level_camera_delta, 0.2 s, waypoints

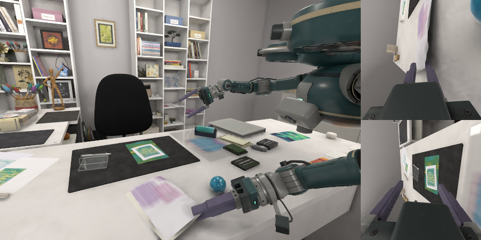R 30 171 835, -83 47 -30, 45 88 13, 80. L 53 320 347, -92 38 -7, 33 87 38, 21. Camera 348, 1 27 96, 100 -3 0

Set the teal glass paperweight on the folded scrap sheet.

R500500500 L526497487500500500504
